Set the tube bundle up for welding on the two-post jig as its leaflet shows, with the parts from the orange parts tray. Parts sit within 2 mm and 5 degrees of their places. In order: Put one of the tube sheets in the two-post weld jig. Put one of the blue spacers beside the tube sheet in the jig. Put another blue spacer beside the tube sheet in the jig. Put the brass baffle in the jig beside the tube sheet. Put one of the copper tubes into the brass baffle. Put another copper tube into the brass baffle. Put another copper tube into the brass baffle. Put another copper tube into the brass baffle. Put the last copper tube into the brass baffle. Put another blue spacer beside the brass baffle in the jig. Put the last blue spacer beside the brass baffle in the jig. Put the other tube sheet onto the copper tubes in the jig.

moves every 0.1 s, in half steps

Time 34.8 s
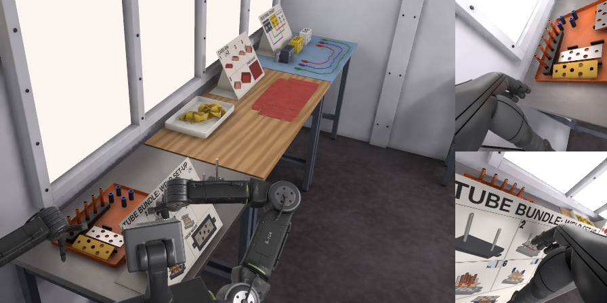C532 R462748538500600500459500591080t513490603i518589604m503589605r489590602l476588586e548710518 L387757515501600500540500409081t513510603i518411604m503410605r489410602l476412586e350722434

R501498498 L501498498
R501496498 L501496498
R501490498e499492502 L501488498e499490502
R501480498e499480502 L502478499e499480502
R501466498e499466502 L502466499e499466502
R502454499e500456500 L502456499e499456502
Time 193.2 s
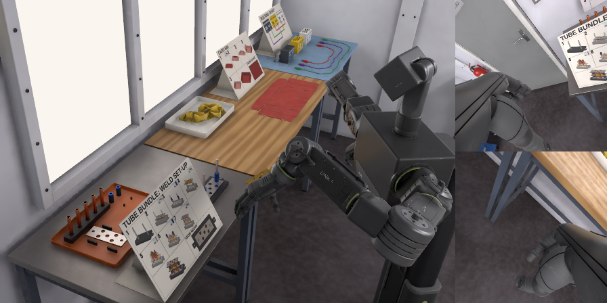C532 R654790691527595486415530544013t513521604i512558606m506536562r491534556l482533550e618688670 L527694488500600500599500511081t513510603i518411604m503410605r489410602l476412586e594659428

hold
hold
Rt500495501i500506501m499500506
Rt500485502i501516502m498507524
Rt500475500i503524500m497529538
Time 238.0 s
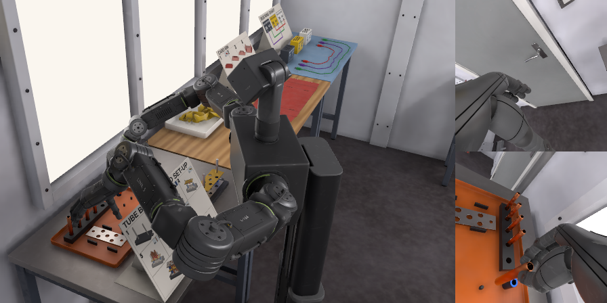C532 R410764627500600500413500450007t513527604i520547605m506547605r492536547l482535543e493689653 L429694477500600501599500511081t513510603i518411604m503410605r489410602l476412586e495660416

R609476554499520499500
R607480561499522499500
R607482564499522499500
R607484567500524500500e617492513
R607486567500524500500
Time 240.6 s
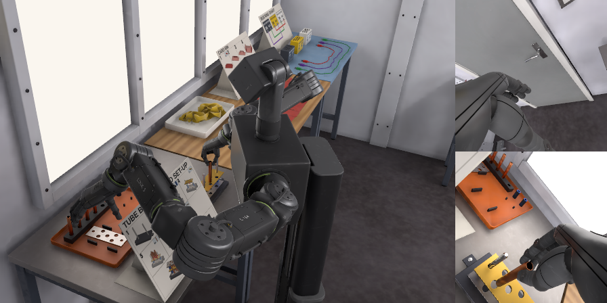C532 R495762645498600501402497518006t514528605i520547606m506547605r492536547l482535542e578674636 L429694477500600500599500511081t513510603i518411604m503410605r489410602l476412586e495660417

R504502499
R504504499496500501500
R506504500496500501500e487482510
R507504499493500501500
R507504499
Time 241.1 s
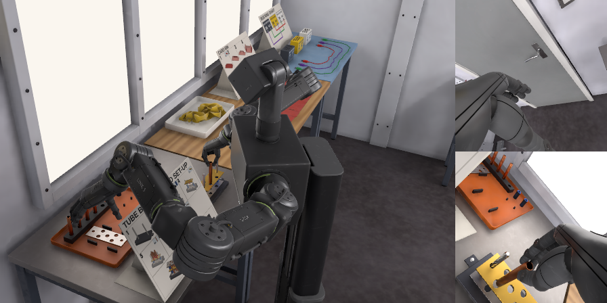C532 R496763644497600498402497518006t514528605i520547606m506547605r492536547l482535542e576671637 L429694477500600500599500511081t513510603i518411604m503410605r489410602l476412586e495660417

R507504499496500501500
R506502500
hold
hold
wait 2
R501500499t500509497m499496499
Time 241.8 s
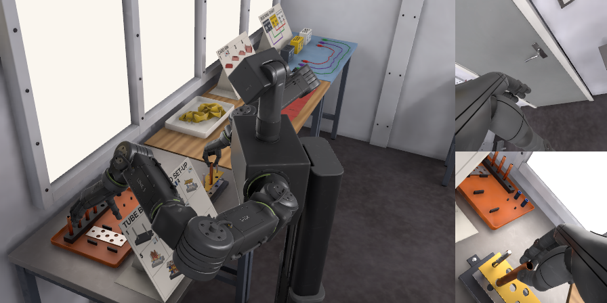C532 R496764644496600497402497519006t514528605i520547606m506547605r492536547l482535542e575670638 L429694477500600500599500511081t513510603i518411604m503410605r489410602l476412586e495660417

hold
hold
hold
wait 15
R500498500
R499498501
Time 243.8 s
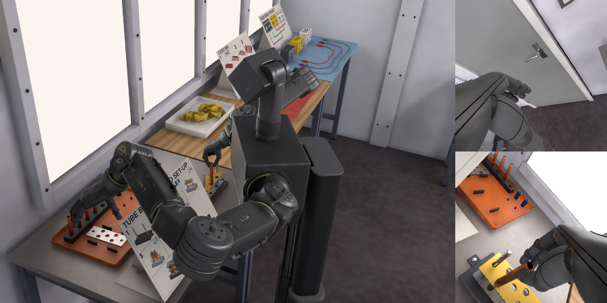C532 R496764644496600497402497519006t513528604i520547606m505547606r492536547l482535542e575671638 L429694477500600500599500511081t513510603i518411604m503410605r489410602l476412586e495660417

R497496503
R496496504
R496496504
hold
hold
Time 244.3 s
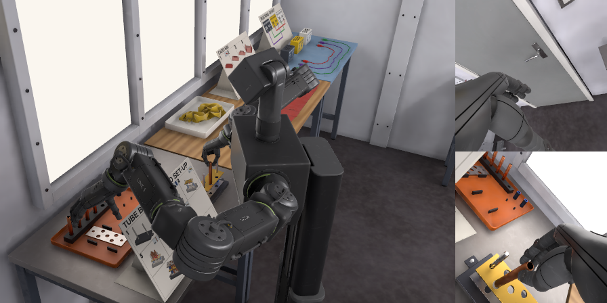C532 R495764645496600496402497519006t513528604i520547606m505547606r492536547l482535542e574670638 L429694477500600500599500511081t513510603i518411604m503410605r489410602l476412586e495660417

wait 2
R504500499
R504502499
R504504499
R504508499
R503510500
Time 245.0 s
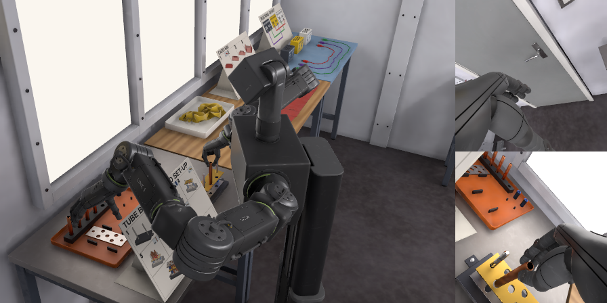C532 R496764645496600497402497518006t513528604i520547606m505547606r492536547l482535542e574671638 L429694477500600500599500511081t513510603i518411604m503410605r489410602l476412586e495660417

R501510499
R501510499
R503510497
R503516497501500501500
R504520496
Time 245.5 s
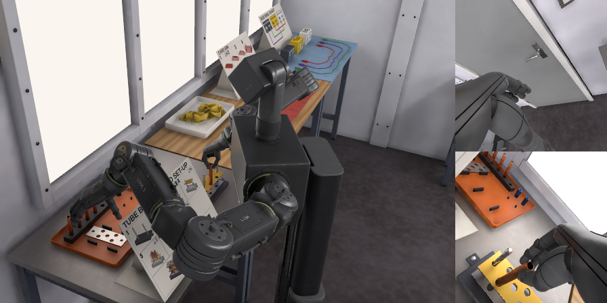C532 R496767645496600497402497519006t513528604i520547606m505547606r492536547l482535542e575674639 L429694477500600500599500511081t513510603i518411604m503410605r489410602l476412586e495660417

R504522496503500503500
R504524496503500503500
R506524497503500503500
R506524497503500503500
R503520497
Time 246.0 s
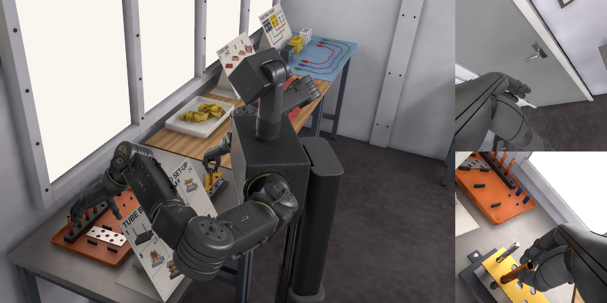C532 R496772645494600498402495518006t513528604i520547606m505547606r492536547l482535542e577681637 L429694477500600501599500511081t513510603i518411604m503410605r489410602l476412586e495660417

hold
R501506499501500501500
R501502499
hold
hold
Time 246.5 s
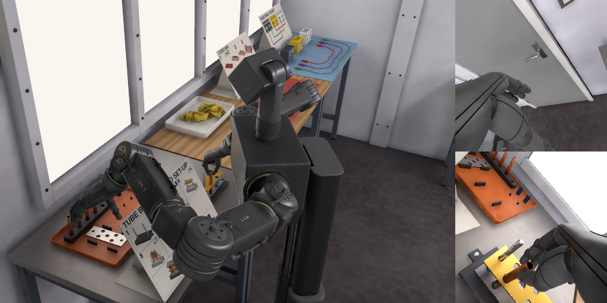C532 R496774645493600499402493518006t513528604i520547606m505547606r492536547l482535542e578683636 L429694477500600500599500511081t513510603i518411604m503410605r489410602l476412586e495660417

hold
R501500499t500508498i499494498m500496498
R501502499
R501506499
R501508499
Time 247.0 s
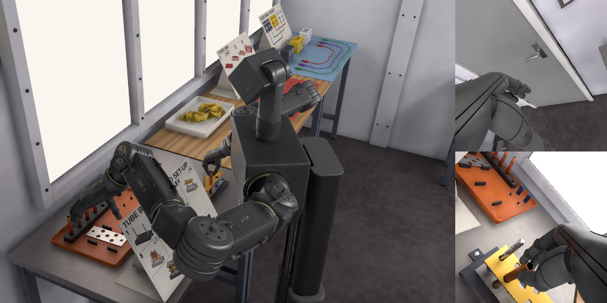C532 R496775644493600499402493518006t512528605i521546606m505547605r492536547l482535542e578684636 L429694477500600500599500511081t513510603i518411604m503410605r489410602l476412586e495660417

R501510499
R501510499
R501510499
R501508499
R501506499
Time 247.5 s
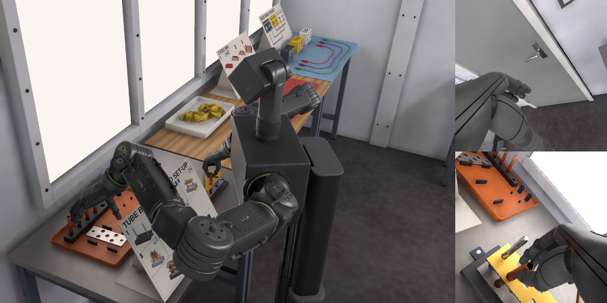C532 R496777644493600499402493518006t512528605i521546606m505547605r492536547l482535542e578686636 L429694477500600500599500511081t513510603i518411604m503410605r489410602l476412586e495660417

R503504500
hold
hold
R501500499
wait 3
Rt501505499i499498499m500498499
Rt501500500i500499500m500499500
Rt500499500i500501500m500501500
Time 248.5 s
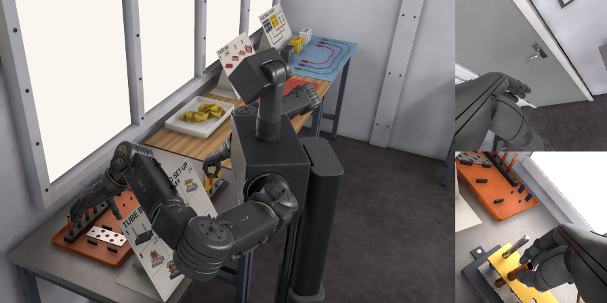C532 R496777644493600499402493518008t513527605i521547606m505547606r492536547l482535542e578687636 L429694477500600501599500511081t513510603i518411604m503410605r489410602l476412586e495660417

Rt500498500i500502500m500502500
Rt500498500i500503500m500503500
Rt500497500i500503500m500503500
Rt500497500i500503500m500503500
Rt500500499i499505500m500503500r500498502l500499503
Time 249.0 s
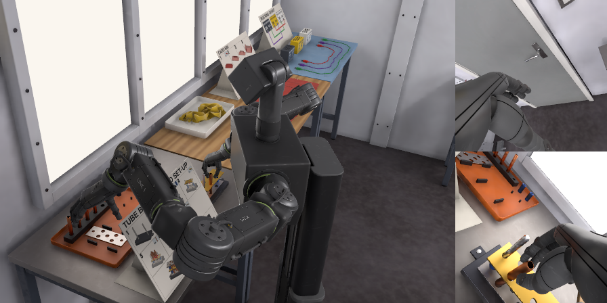C532 R496777644493600499402493518015t512523605i521551606m505551605r492536547l482535542e578687636 L429694477500600500599500511081t513510603i518411604m503410605r489410602l476412586e495660417

Rt500502500r500498503
Ri499502499r500498506l501498505
Rl500499502
Rt500501500l501498503
Rr500500502
Rr500500502
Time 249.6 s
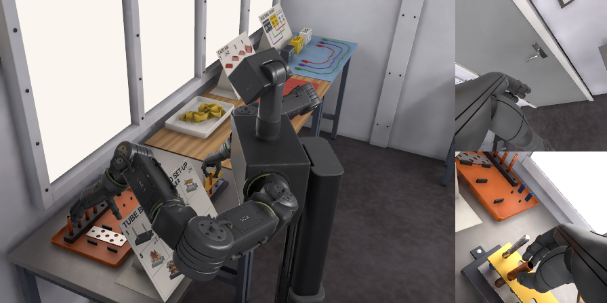C532 R496777644493600499402493518015t513525605i520553605m505553606r492534554l482532548e578687636 L429694477500600500599500511081t513510603i518411604m503410605r489410602l476412586e495660417

Rl500500501
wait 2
R501492499l500501501
R501482499
R501468499
R500458500
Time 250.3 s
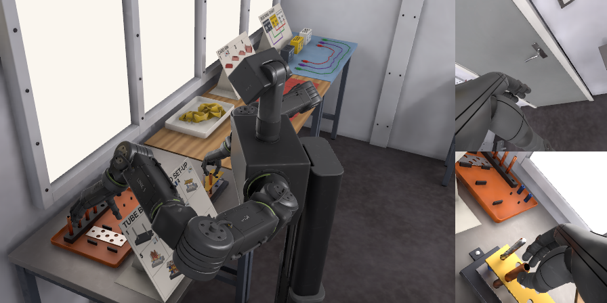C532 R496774644493600499402493518015t513526605i520553605m505553606r492534555l482533550e578685636 L429694477500600500599500511081t513510603i518411604m503410605r489410602l476412586e495660417

R496452501
R494452503
R494462503
R496472504
hold
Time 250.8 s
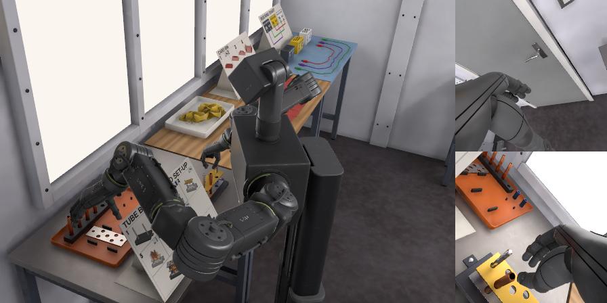C532 R495766645493600499402494518015t513526605i520553605m505553606r492534555l482533550e577676637 L429694477500600500599500511081t513510603i518411604m503410605r489410602l476412586e495660417

hold
hold
R501498499
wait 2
R487498515504506499500m500501500
R469496532510512499500t500499500i500501500
R441494554518522496500e481556524
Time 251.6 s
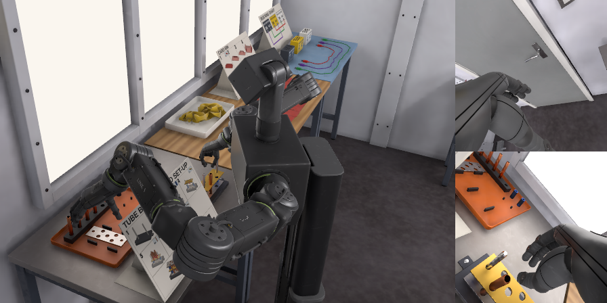C532 R493766647494600501402494520015t513525605i520553605m505553606r492534555l482533550e577678637 L429694477500600501599500511081t513510603i518411604m503410605r489410602l476412586e495660417

R419488566523528495500m500501500e455558543
R401484564519522493500
R391480556511510495500t500499500
R383476536499490493500
R376474518487476493500i500501500m500501500
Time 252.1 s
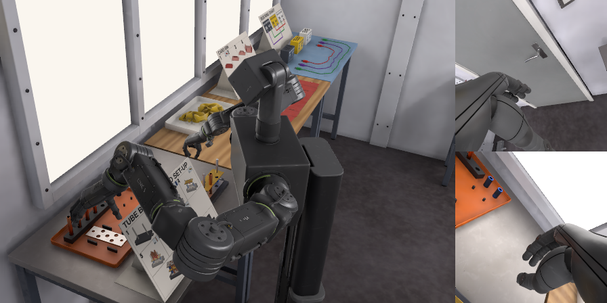C532 R477764658498599511405495531017t512524605i520554605m505554606r492534555l482533550e563683648 L429694477500600500599500511081t513510603i518411604m503410605r489410602l476412586e495661417

R371470495479464492500e350442560
R369472475476462492500t500499500
R369476461476460495500
R374482451477460497500i500501500m500501500
R377490437486458500500
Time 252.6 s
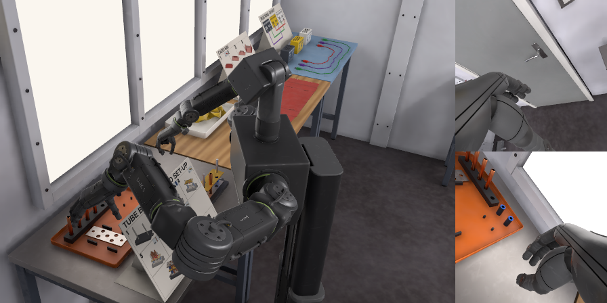C532 R449759655504600496400504505020t512523605i520555605m505555606r492534555l482533550e534676658 L429694477500600500599500511081t513510603i518411604m503410605r489410602l476412586e495660417

R380498426494458503500t500499500
R385506413500458506500
R389512404503460506500i500501500m500501500
R394516400504462507500
R397520397506464506500t500499500i500501500
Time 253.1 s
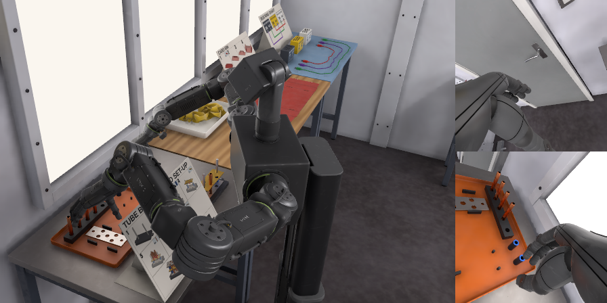C532 R425760639504600495403503476022t512522605i520557605m505557606r492534555l482533550e513685658 L429694477500600500599500511081t513510603i518411604m503410605r489410602l476412586e495660416

R397522397506464506500
R398526398504464504500i500501500m500501500
R397528400503464506500
R396532405503466506500t501499500e383548440
R393540411504470507500
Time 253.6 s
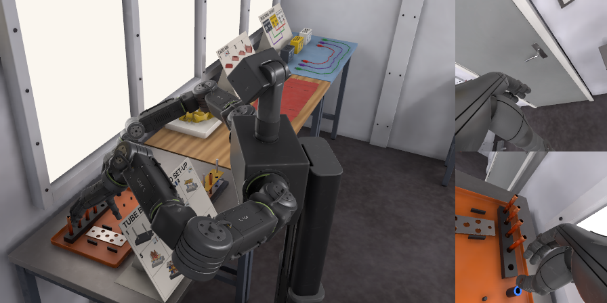C532 R406765621502600498411501455023t512522605i520558605m505558606r492534555l482533550e490695651 L429694477500600500599500511081t513510603i518411604m503410605r489410602l476412586e495660416

R393542422504476504500t500499500i500501500m500501500
R414538441504484504500t500499500
R439530462
R468518481
hold
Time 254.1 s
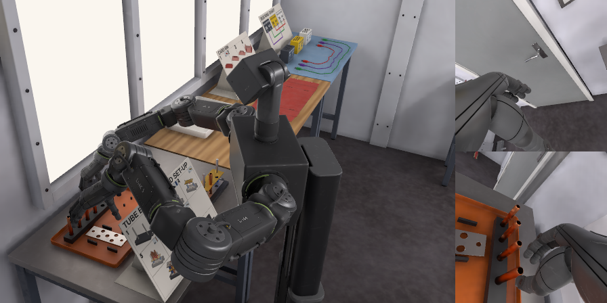C532 R388773608501600500418500443026t513520605i520559605m505559606r492534555l482533550e474703638 L429694477500600500599500511081t513510603i518411604m503410605r489410602l476412586e495660416

hold
hold
hold
hold
R503504500
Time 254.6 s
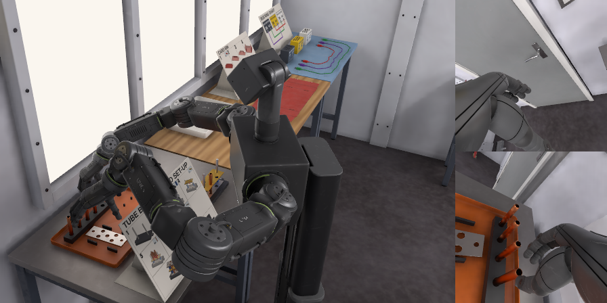C532 R387774608500600500418500443026t513520605i520559605m505559606r492534555l482533550e473704637 L429694477500600500599500511081t513510603i518411604m503410605r489410602l476412586e495660416

R503508500t500501500i500499500m500499500
R504516502
R504522502
R504526502
R503526503i500499500
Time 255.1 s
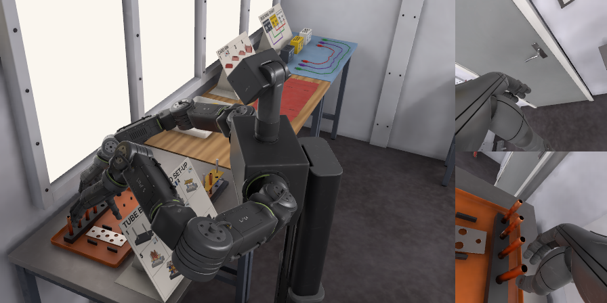C532 R387778608500600500418500443024t513521605i520558605m505558606r492534555l482533550e473705636 L429694477500600500599500511081t513510603i518411604m503410605r489410602l476412586e495660416

R503522500
R503516500
hold
hold
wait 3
Rt500503500i500498500m500496500
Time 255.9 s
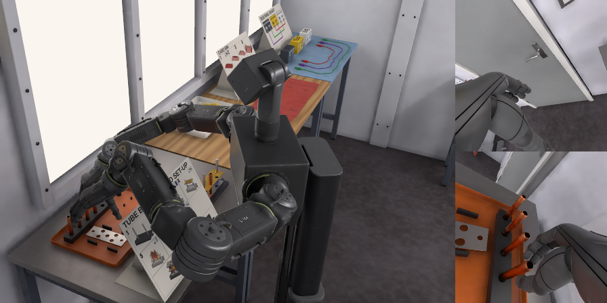C532 R387780609500600500418500443023t513521605i520557605m505558606r492534555l482533550e472707635 L429694477500600500599500511081t513510603i518411604m503410605r489410602l476412586e495660416

Rt500506500i500496500m500494500
Ri500496500m500494500
Rt500505499i500496500m500494499
Rt500505499i500496500m500494499
Rt500505500i500495500m500494500
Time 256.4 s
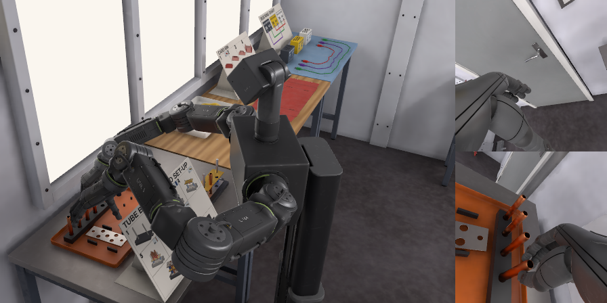C532 R387780609500600500418500443010t513528604i520552605m505549605r492534555l482533550e472707635 L429694477500600500599500511081t513510603i518411604m503410605r489410602l476412586e495660416

Rt500501500i500495500m500495500
Ri500499500m500500499
Rt501506498i499498499m500499498r500500499l500500499
Rt501510496i499498498m500498498r500500497l501500498
Rt501509497i499497498
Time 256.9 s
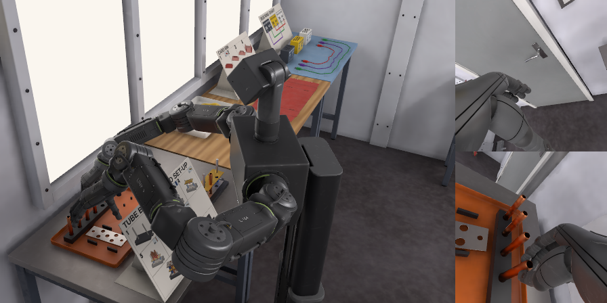C532 R387780609500600500418500443007t513529604i520551605m506547605r492534554l482533549e472707635 L429694477500600500599500511081t513510603i518411604m503410605r489410602l476412586e495660416

Rt501509498i499495499m499496499l501500498
Rt500507498i499494499r500500498l500500498
Rr500500498
Rt500507498i499493498m500498499r500500498l500500498
hold
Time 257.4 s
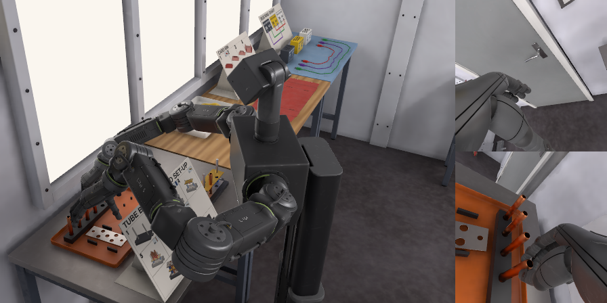C532 R387780609500600500418500443006t513530604i520551606m505545604r492534551l482533546e472707635 L429694477500600500599500511081t513510603i518411604m503410605r489410602l476412586e495660416

Rr500500498l500501498
R503492497
R503482497
R504472499r500501499l500501499
R503466500
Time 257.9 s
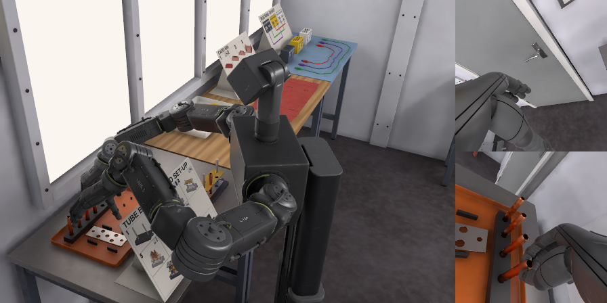C532 R387779608500600500418500443006t512529604i520550606m505546604r492534549l482534544e473706636 L429694477500600500599500511081t513510603i518411604m503410605r489410602l476412586e495660416

R503464500
R503464497
R511464497500502500500m500499500r500501499l500501499e505476511
R527466496
R552466500500504500500
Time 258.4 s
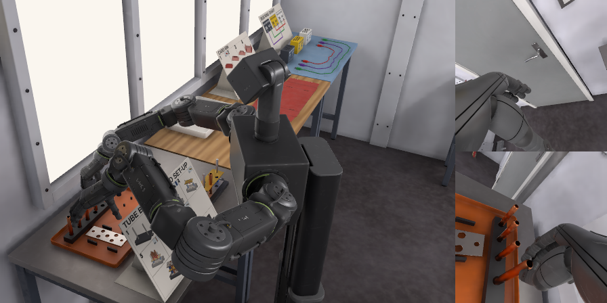C532 R388772608500600500417500444006t512530604i520550606m505546605r492535548l482535543e474702639 L429694477500600500599500511081t513510603i518411604m503410605r489410602l476412586e495660416

R579462505500506500500
R600462515499506499500
R612464528499506499500
R613470544499506499500
R607474555499506499500
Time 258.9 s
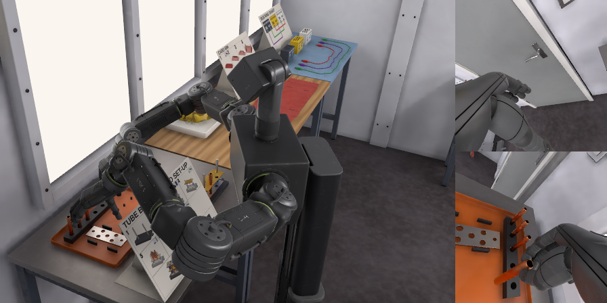C532 R406765612499600500415500447006t512530604i520550606m505546605r492535547l482536543e490694651 L429694477500600501599500511081t513510603i518411604m503410605r489410602l476412586e495660416

R603478565
R599478572499504499500
R596482578499504499500
R594482582499504499500e594464521
R593484583499504499500
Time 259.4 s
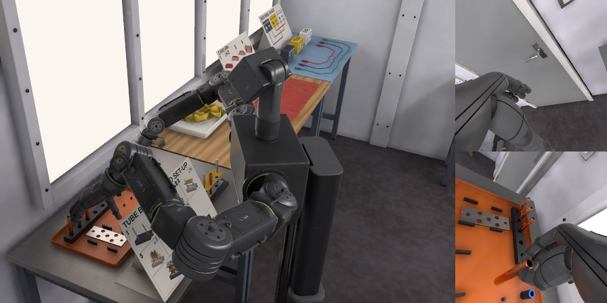C532 R425761626499600500413499450006t512530604i520550606m505546605r492535547l482536543e510686658 L429694477500600501599500511081t513510603i518411604m503410605r489410602l476412586e495660416

R594486585501504499500
R594488582501504499500e588468505
R595490580501504499500
R597492576500506500500
R600494573
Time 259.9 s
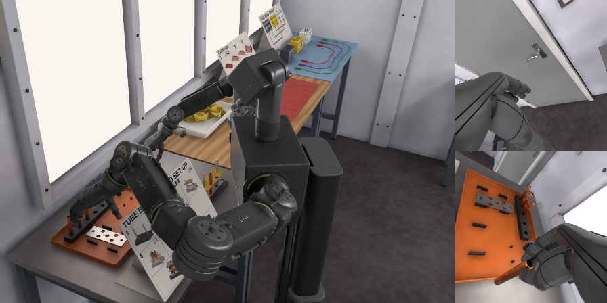C532 R444759643500600500412500453006t512530604i520550606m505546605r492535547l482536543e528679659 L429694477500600500599500511081t513510603i518411604m503410605r489410602l476412586e495660417

R604496569499504499500
R604498564
R607498558t502508497i499493497r499501499
R610500555
R613500550
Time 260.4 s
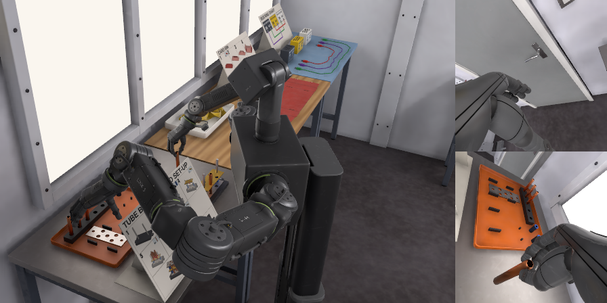C532 R464759656500600500411500454005t512530604i520550605m505546605r491536547l482536543e546678655 L429694477500600500599500511081t513510603i518411604m503410605r489410602l476412586e495660417

R615502543
R617502530500500500500
R618504515
R619508495499502501500
R619512478497506503500
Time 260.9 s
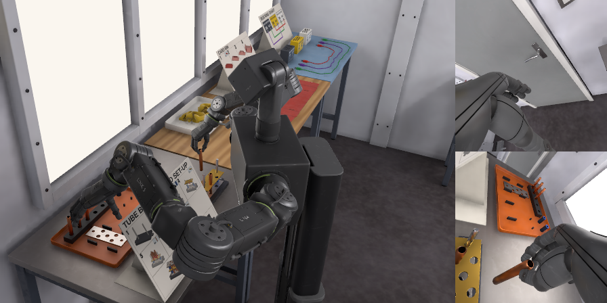C532 R485760662500600500411499454005t512530604i520550605m505546605r491536547l482536543e564679647 L429694477500600500599500511081t513510603i518411604m503410605r489410602l476412586e495660417

R606514469496508504500
R579512470496508504500
R550508477
hold
hold
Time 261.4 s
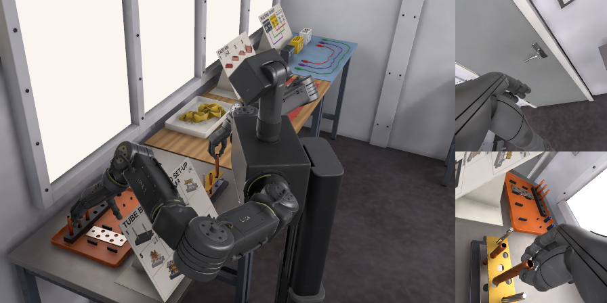C532 R502762657497600498409496458005t512530604i520550605m505546605r491536547l482536543e576680638 L429694477500600501599500511081t513510603i518411604m503410605r489410602l476412586e495660417

R501500499499500499500
R501498499
Rt503507498
hold
R501500501
